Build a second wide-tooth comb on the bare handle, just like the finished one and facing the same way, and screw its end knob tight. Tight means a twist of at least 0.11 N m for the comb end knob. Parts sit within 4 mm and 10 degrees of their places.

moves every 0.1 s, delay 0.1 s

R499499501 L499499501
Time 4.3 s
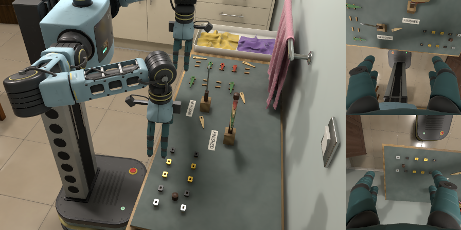C541 R497667421500600500514500599112t519434631i519566631m481566631r481434631e422619408 L515654504500600500486500401112t519566631i519434631m481434631r481566631e507619577

hold
hold
hold
hold
L499500502
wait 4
B504502497
B514506491
B526511483
B537516475
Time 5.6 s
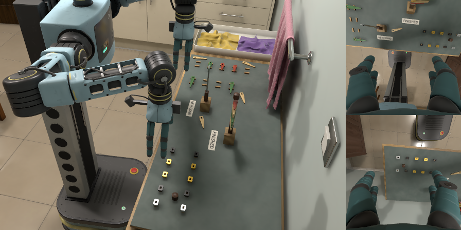C541 R497666420501600500515500599112t519434631i519566631m481566631r481434631e423619409 L516653503500600500485500401112t519566631i519434631m481434631r481566631e510619577

B545519471
B548520469
B545519471
B538516475
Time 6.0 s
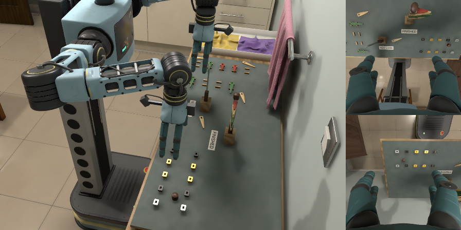C541 R508667419500600500523500597112t519434631i519566631m481566631r481434631e432619413 L534654500500600500477500403112t519566631i519434631m481434631r481566631e532619574

B527511482
B513506490
hold
hold
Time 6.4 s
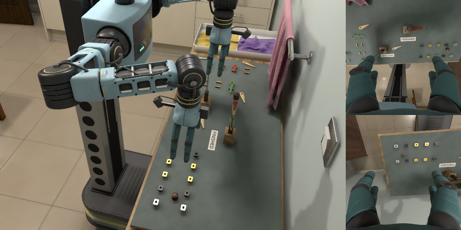C541 R515667417500600500529500596112t519434631i519566631m481566631r481434631e437620416 L545654497499600500471500404112t519566631i519434631m481434631r481566631e547619570

hold
hold
hold
hold
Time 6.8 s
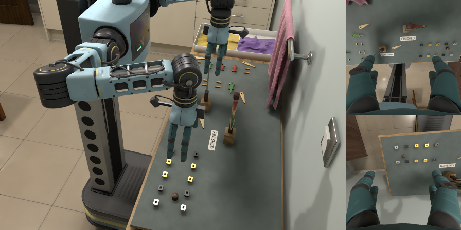C541 R513666417500600500529500596112t519434631i519566631m481566631r481434631e437619416 L543654497500600500471500404112t519566631i519434631m481434631r481566631e547619571

hold
hold
hold
hold
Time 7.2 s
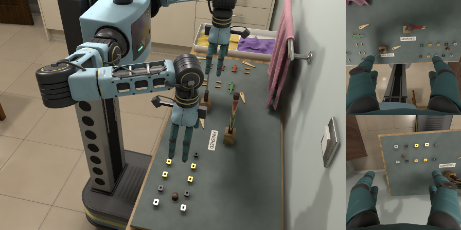C541 R514667417500600500529500596112t519434631i519566631m481566631r481434631e437619416 L543654497500600500471500404112t519566631i519434631m481434631r481566631e547619571

hold
hold
hold
hold
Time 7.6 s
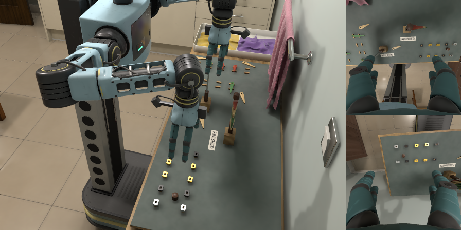C541 R514667417500600500529500596112t519434631i519566631m481566631r481434631e437619416 L544654497500600500471500404112t519566631i519434631m481434631r481566631e547619571

hold
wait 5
R500501506 L501500510500503500500t500498501i500503501m500503501r500497501e502496509
R501502511 L503502520500507500500t500492503i500513504m500513504r500487504e504492520
R503504517 L505503534500512500500t500495502i500508503m500508503r500492503e505489535
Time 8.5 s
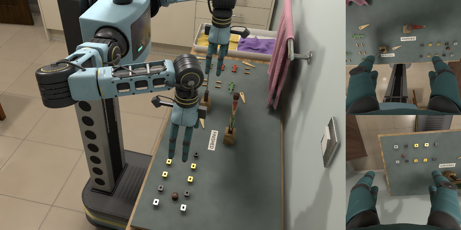C541 R514667418500600500529500596112t519434631i519566631m481566631r481434631e437619416 L544654498500600500470500405112t519565632i519435631m481435631r481565631e547619571

R504506521 L506505543500516500500t500485503i500524504m500524504r500476504
R505507524500499500500 L507505549500518500500t500500498i500498497m500498497r500502497e506499546
R506507525 L508505550500519500500
R506507525 L508504550500519500500t500504497i500492496m500492496r500508496
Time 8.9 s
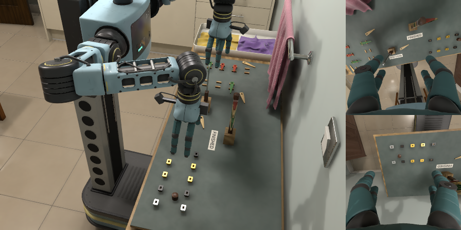C541 R516669425500600500528500596112t519434631i519566631m481566631r481434631e439616417 L547656512500600500453500412092t519556633i519448634m481448634r481552634e549617585

R506507525 L507504550501519500500t500499499i500499498m500499498r500501498
R506507525 L507503549501519501500t500496499i500503499m500503499r500497499
R506507526500499499500 L508503549501519501500t500496500i500504500m500504500r500496500
R506507526 L509504549501520500500t500496500i500505500m500505500r500495500
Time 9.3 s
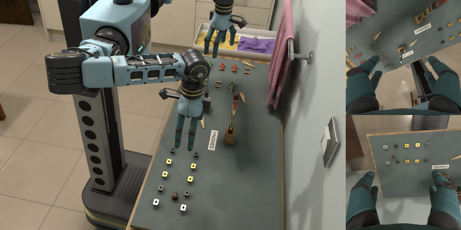C541 R518672433500600500528500596112t519434631i519566631m481566631r481434631e443612418 L550657528500600499434500425096t519556631i519445631m481445631r481556631e551620601

R506506526 L509505550501519500500t500495500i500505500m500505500r500495500
R506506526 L508506550501519500500t500495500i500505500m500505500r500495500
R506506525 L507506550500519500500t500495500i500505500m500505500r500495500
R506507524 L507508550500519500500t500495500i500505500m500505500r500495500
